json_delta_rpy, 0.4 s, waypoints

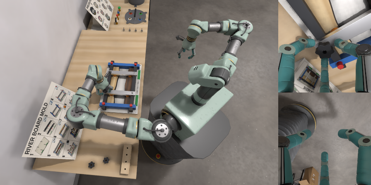R 334 -355 170, 0 1 -100, -29 -96 -1, 64, tips 0 -40 147, 35 20 147, -35 20 146. L 517 258 99, 0 -1 -100, -73 -68 1, 47, tips 0 32 147, 27 -16 147, -27 -16 147. Base. Camera 6 358 1002, 34 -27 -90, -65 -76 -1

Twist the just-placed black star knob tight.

{"right": {"position": {"x": 0.1, "y": -0.1, "z": -0.1}, "thumb": {"thumb_x": 0.0, "thumb_y": -0.8, "thumb_z": -0.6}, "index": {"index_x": 0.4, "index_y": 0.1, "index_z": -0.2}, "middle": {"middle_x": -0.5, "middle_y": 0.4, "middle_z": 0.1}}, "left": {"position": {"x": 0.4, "y": -0.7, "z": 0.0}, "rotation": {"roll": 0.8, "pitch": 0.0, "yaw": 45.8}, "grip": 0.35, "thumb": {"thumb_x": 0.0, "thumb_y": 1.3, "thumb_z": 0.0}, "index": {"index_x": 1.4, "index_y": -1.1, "index_z": 0.0}, "middle": {"middle_x": -1.7, "middle_y": -1.1, "middle_z": 0.0}}, "base": {"forward": 0.0, "left": 0.1, "turn_left": 0.0}}
